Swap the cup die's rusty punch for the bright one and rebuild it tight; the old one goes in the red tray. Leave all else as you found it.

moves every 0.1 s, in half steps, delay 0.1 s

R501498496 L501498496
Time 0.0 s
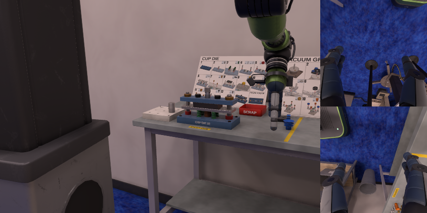C513 R586563469500600500536500593126t500425646i512574647m488574647e555477413 L366563508500600500464500407126t500575645i512426647m488426647e401491444

R494498501504496501500 L507498497502504498500
R484498512508488503500 L514500500503508496500
R466500525513476506500 L528502500505518495500
R450500539521464507500 L542502502507528491500
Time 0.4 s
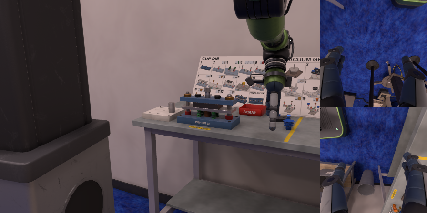C513 R584563471499600502532498595126t500425646i512574647m488574647e555478413 L367564508501600501461501408126t500575645i512426647m488426647e401491443

R430498550527450510500 L559504500510538487500
R411496558533438511500 L571504500512546486500
R399492558535430511500 L580502493514552484500
R391490553535426511500 L583500488514556486500
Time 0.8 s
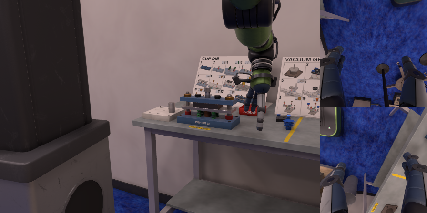C513 R571563481490598517503483599126t500425646i512574647m488574647e548483411 L378565509509599505441510420126t500575645i512426647m488426647e405495438

R388486544533422509500 L582496482512558486500
R388484534531422509500 L580494477512558488500
R385482524527420506500 L579490473510558489500
R387480514523420505500 L575488469509558491500
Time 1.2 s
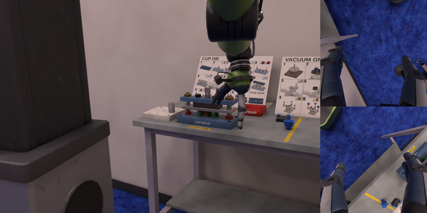C513 R552561489474593527461465585126t500425646i512574647m488574647e539489406 L392564506520598508419521445126t500575645i512426647m488426647e412502428

R386480504522420503500 L572486464507558493500
R390478494522420503500 L569484459507558493500
R393476484520420501500 L565482455507558495500
R396476477518418499500 L562480452508558497500
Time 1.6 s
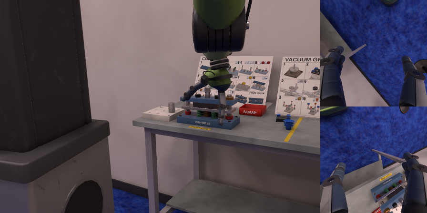C513 R531558490460589522428454552126t500425646i512574647m488574647e530494401 L404562501526597504406526478126t500575645i512426647m488426647e416506417

R401476471517418496500 L558478450508558499500
R406474466517418494500 L552476447508558499500
R415474461517420492500 L548474446506558501500
R420474456516420490500 L544470446508558503500
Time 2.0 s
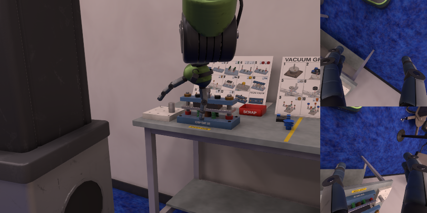C513 R514553484454588510412454506126t500425646i512574647m488574647e524499394 L414558492527596499404527513126t500575645i512426647m488426647e419509406

R428474451516420488500 L541468443507558505500
R435472450516420484500 L537464443507558505500
R441472447517422482500 L531462442507556507500
R445470446515422480500 L526460443509556509500
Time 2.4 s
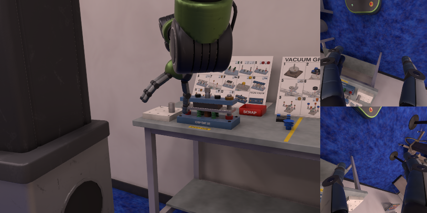C513 R502549476460592497417462460126t500425646i512574647m488574647e519503386 L421553483522597494414522546126t500575645i512426647m488426647e420510394

R451468446515424478500 L523458443510556512500
R459464448518424476500 L520454444510556512500
R465462448518426474500 L516450444510554514500
R469460449518426472500 L512448445510554514500
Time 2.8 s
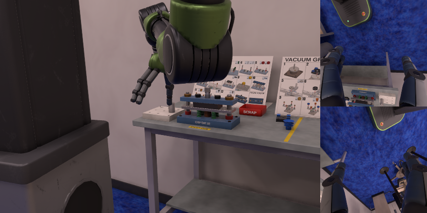C513 R494543467476597492440479423126t500425646i512574647m488574647e516506378 L425545473513599494433513573126t500575645i512426647m488426647e419510382

R474460456518432474500 L510448449510550516500
R479462463516442476500 L506454456510544514500
R488468472513456480500 L505462466508534511500
R493476481508468485500 L501472476507524507500
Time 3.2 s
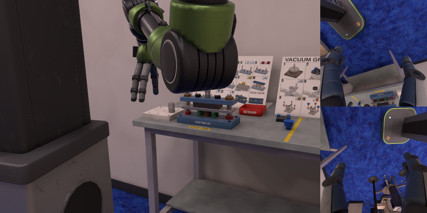C513 R490537460494600496473495404126t500425646i512574647m488574647e516508369 L426537465503600498457503590126t500575645i512426647m488426647e416508372

R496484487505480491500 L502482484503514505500
hold
hold
hold
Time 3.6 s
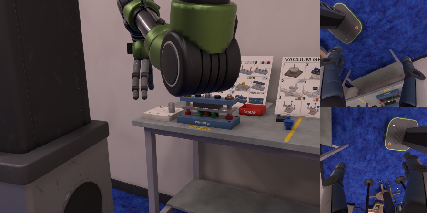C513 R489534458500600499484499401126t500425646i512574647m488574647e516508366 L426534463500600500464500593126t500575645i512426647m488426647e415508368

hold
hold
L501498494
R499498494 L501498494
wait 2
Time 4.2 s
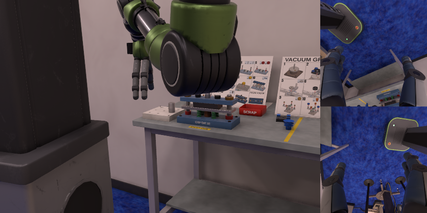C513 R489534458500600499484499401126t500425646i512574647m488574647e516509366 L426534463500600500464500593126t500575645i512426647m488426647e415507367

hold
hold
B502501499
B507503496
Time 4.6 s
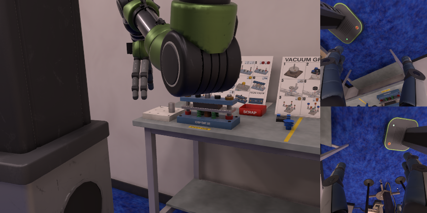C513 R489534458500600499484499401126t500425646i512574647m488574647e516509366 L426534463500600500464500593126t500575645i512426647m488426647e415507367

B513505492
B520508488
B527511484
B534514481
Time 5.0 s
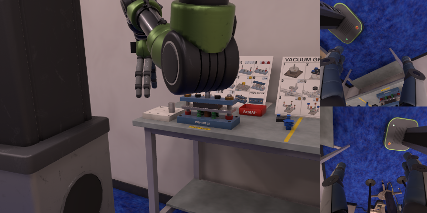C513 R492534463500600500481500402126t500425646i512574647m488574647e516509370 L429534470500600500467500594126t500575645i512426647m488426647e415507374

B539516478
B544517474
B548518471
B552520469
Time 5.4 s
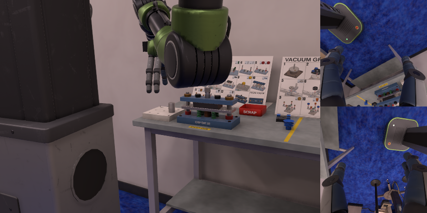C513 R500534481500600499474499403126t500425646i512574647m488574647e518509385 L438534492500600500474500596126t500575645i512426647m488426647e417507395

B556522467
B559523465
B561523464
B563524464
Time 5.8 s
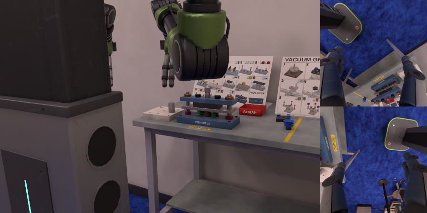C513 R514534503500600499464499407126t500425646i512574647m488574647e521509405 L453534520500600500484500599126t500575645i512426647m488426647e422507425

B563524464
B562524463
B561523464
R501498494 B560523465
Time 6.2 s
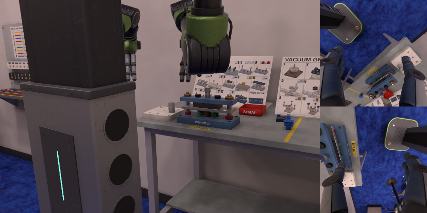C513 R532534526500600499454499411126t500425646i512574647m488574647e528509427 L473534550500600499495501600126t500575645i512426647m488426647e431507459

B557522466
B554521468
L499498496 B550519471
B545518474
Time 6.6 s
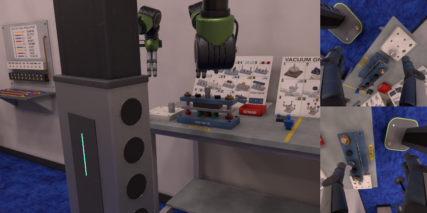C513 R550534545500600499445499416126t500425646i512574647m488574647e536509447 L494534575500600499505501600126t500575645i512426647m488426647e443507488

B540516476
B535514479
B529511483
B522509487
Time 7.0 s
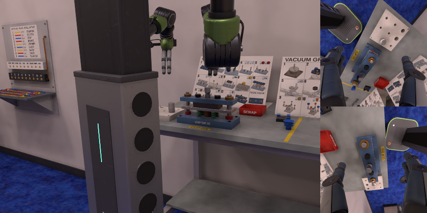C513 R563534556499600499440499420126t500425646i512574647m488574647e543509461 L509534590500600499512501599126t500575645i512426647m488426647e453507508

B516506491
B509504495
hold
hold
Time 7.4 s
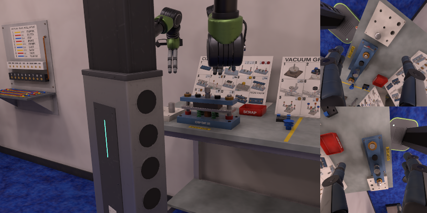C513 R568534560499600499438499422126t500425646i512574647m488574647e546509466 L515534595500600499514501599126t500575645i512426647m488426647e458507517

hold
hold
hold
hold
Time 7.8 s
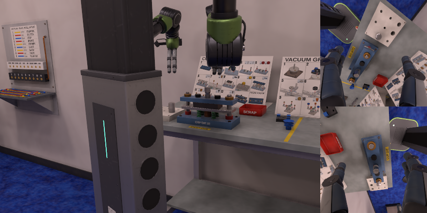C513 R567534560500600499438499422126t500425646i512574647m488574647e546509466 L514534595500600500514500599126t500575645i512426647m488426647e458507517

hold
hold
hold
hold
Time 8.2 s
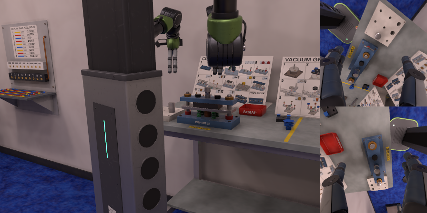C513 R568534560499600499438499422126t500425646i512574647m488574647e546509467 L515534595500600500514500599126t500575645i512426647m488426647e458507517

hold
hold
hold
hold
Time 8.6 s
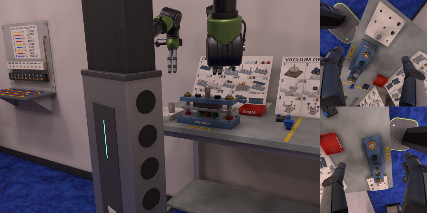C513 R568534560500600499438499422126t500425646i512574647m488574647e546509467 L515534595500600500514500599126t500575645i512426647m488426647e458507517

hold
hold
hold
hold
hold
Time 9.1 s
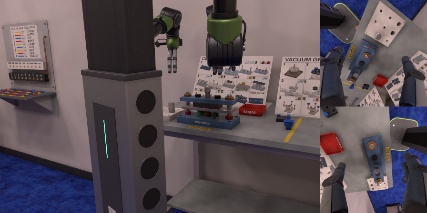C513 R568534560500600499438499422126t500425646i512574647m488574647e546509467 L515534595500600500514500599126t500575645i512426647m488426647e458507517

hold
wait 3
R501516496500504500500t500502500i500498500m500498500 L505510493500502500500t500497500i500503500m500503500
R505536495500508500500t500511500i500489500m500489500 L514526488500504500500t500489500i500511500m500511500
R509562493500514500500t500512500i500488500m500488500 L527544482500506500500t500488500i500512500m500512500
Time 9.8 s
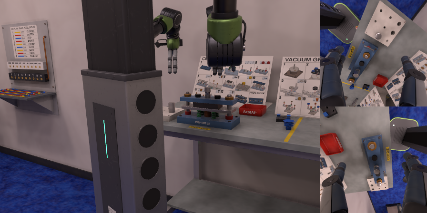C513 R568536560500600499437499422126t500427646i512572647m488572647e546509466 L515535595500600500515501599126t500573646i512428647m488428647e458507517

R513578492502520500500t500511499i500489499m500489499 L536556477500508500500t500489500i500511500m500511500
R515586492502522498500t500510499i500490499m500490499 L543568472500510500500t500489500i500511500m500511500
R515586492502522498500t500511500i500489500m500489500 L545574470500510498500t500489500i500511500m500511500
R513572494502518498500t500512500i500488500m500488500 L545572470500510498500t500489500i500511500m500511500
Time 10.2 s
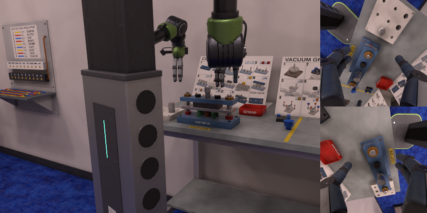C513 R570549559499600499429499430097t500442645i512556646m488556646e546509463 L522545591499600499519501598096t500558646i512444647m488444647e456507518

R511554494500514500500t500513498i500487497m500487497 L540564474502510498500t500489500i500511499m500511499
R505532495t500512494i500488493m500488493 L533550479502508498500t500489495i500511494m500511494
Rt500513487i500487486m500487486 L524538485500506498500t500489490i500512489m500512489
Rt500512486i500488487m500488487 L514522490t500487485i500513486m500513486
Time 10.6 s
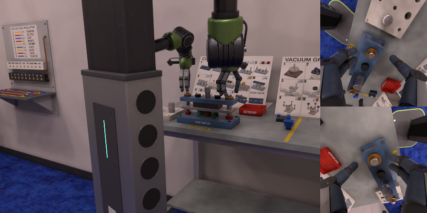C513 R572558559499600499424499436065t500458642i512540642m488540642e546509462 L529556587499600500525500597067t500543643i512459643m488459643e454507520

Rt500508493i500495496m500495496 Lt500489488i500511489m500511489
Rt500502499i500499499m500499499 Lt500497498i500499500m500499500
Rt500501498i500499498m500499498 Lt500498499i500500499m500500499
Rt500502498i500497497m500497497 Lt500497498i500502498m500502498
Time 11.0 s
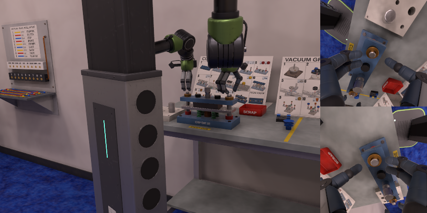C513 R572558559499600500423499436048t500467632i512532633m488532633e546509462 L530558586500600500526500597048t500533632i512468634m488468634e454507521

Rt500503498i500497498m500497498 Lt500498497i500503497m500503497
Rt500501498i500500499m500500499 Lt500498498i500503498m500503498
Rt500501500i500499500m500499500 Lt500498499
R498506498t500501500 L498508498t500498500i500502500m500502500
R498522498502500498500 L496522497t500496498i500503499m500503499
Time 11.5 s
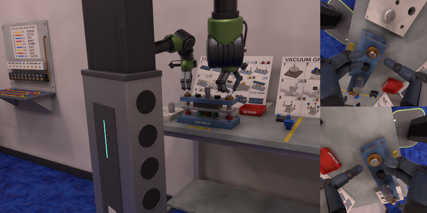C513 R572558559499600499424499436043t500470629i512529631m488529631e546509462 L530558586500600500526500597040t500529629i512472630m488472630e454507521

R496532497 L495534495t500499500i500501500m500501500
R496534497 L497534495
R496530497 L497530495t500501501
R498526498 L498526498502502500500
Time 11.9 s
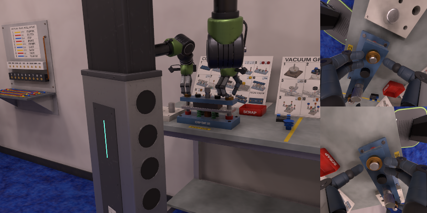C513 R572564559500600500424500436041t500471630i512529631m488529631e546509462 L529564586500600500525500597037t500528629i512473630m488473630e454507520

R498520498 L498520498
R500512498 L500512498
R498508498
R499504496 L498504498t500502501
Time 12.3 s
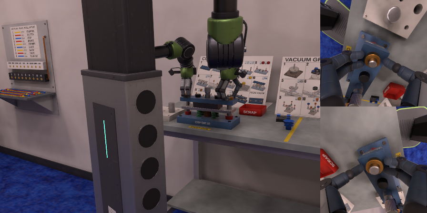C513 R572566559500600501423501436041t500471629i512529631m488529631e546509462 L529566586500600501526499596037t500527628i512473630m488473630e453507520

Rt500508501i500491500m500491500 L498502498t500493501i500508500m500508500
R498502498t500511500i500488500m500488500 Lt500489501i500512500m500512500
Rt500512500i500488500m500488500 Lt500489501i500512500m500512500
R499502496t500500499i500500499m500500499 Lt500501500i500500499m500500499
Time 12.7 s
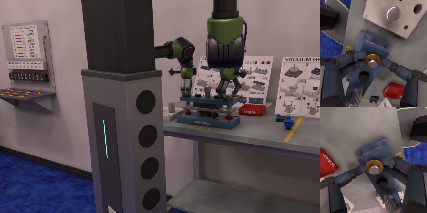C513 R572566559501600501423501436028t500477630i512523632m488522632e546509461 L530566586500600501526499596024t500521629i512479631m488479631e453507520

Rt500503497i500497497m500497497 Lt500498497i500502497m500502497
Rt500508495i500495496m500495496 L498504498t500494495i500505496m500504496
Rt500509496i500494497m500494497 Lt500493495m500505497
Rt500509496i500492497m500493497 Lt500492497i500507498m500506498
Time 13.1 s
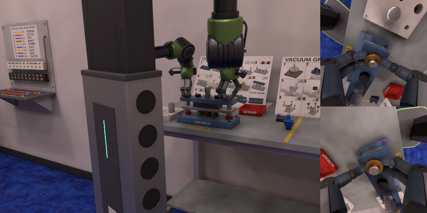C513 R572567559500600501424501436028t500477628i512522630m488522630e546509461 L529567586500600501526499596024t500521628i512479630m488480630e453507520

R498498498 L498498498
R498486498 L498486498
R498472498 L498472498i500507497
R498458498 L500460498
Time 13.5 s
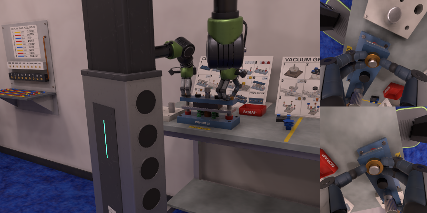C513 R572566559500600500424500436027t500478628i512522631m488522630e546509462 L529566586500600500526500596023t500520628i512479631m488480630e453507520

R498454498 L500454498
R498450498 L501452496
R500450500 L498452498500498500500
R500450514500498500500 L487450506500496500500
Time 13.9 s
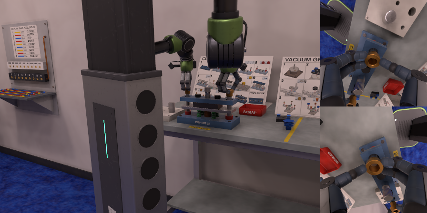C513 R571558558500600500424501436027t500478628i512522631m488522630e546509461 L529558586500600500526500596023t500520628i512479631m488480630e453507520

R501456535500494500500 L471456516500490500500
R504480569500488500500 L443482532500482500500
R506508598500484500500 L418510549500472500500
R505528618500480500500 L398532560500466502500
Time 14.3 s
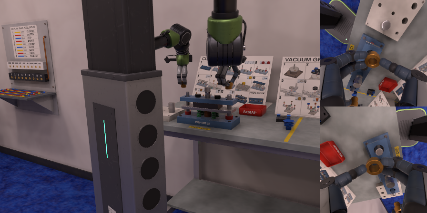C513 R572552566500600500426500432027t500478628i512522631m488522630e547508467 L523552590500600500519500598023t500520628i512479631m488480630e454507519

R504538624500480500500 L391540565500464502500
R504554614500480500500 L389542565500464500500
R504570598500482500500 L391546565502464500500
R502588569502486500500 L397556558502462500500t500494498i500508496m500507497
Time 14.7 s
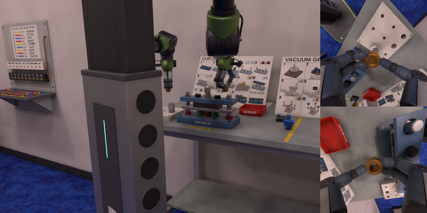C513 R573560587500600499435499424027t500478628i512522631m488522630e549502486 L505559601500600499498501600023t500520628i512479631m488480630e458506511

R500600542 L408568551502464502500
R499606518 L430580536502474502500
R499602506 L452584523
R498584498t500507497i500492496 L474574512
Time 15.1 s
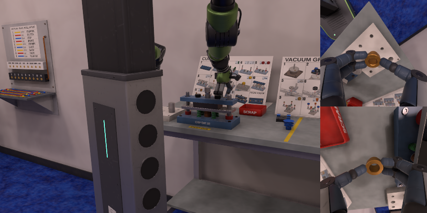C513 R573578595500600499438499421027t500478628i512522631m488522630e551496499 L490572610500600499479501598023t500520628i512480630m488480630e465507511

R497564495 L489558504
R497542493 L496538499
R497528495 L499526496
R499520496 L499520496
